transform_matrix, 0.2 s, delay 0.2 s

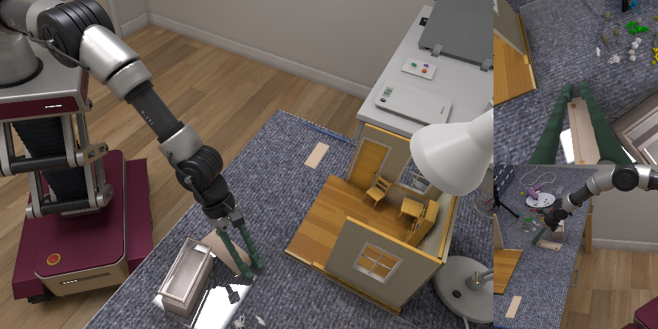R 673 539 21, 49 32 -81, 55 -84 0, 14. Camera 1007 416 746, -65 19 -74, 24 97 4
matrix: 0.676 0.549 0.492 0.673 0.443 -0.836 0.324 0.539 0.589 -0.001 -0.808 0.021; gripper: 0.014

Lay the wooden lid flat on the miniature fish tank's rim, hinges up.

matrix: 0.704 0.547 0.453 0.659 0.457 -0.837 0.301 0.529 0.543 -0.005 -0.840 0.020
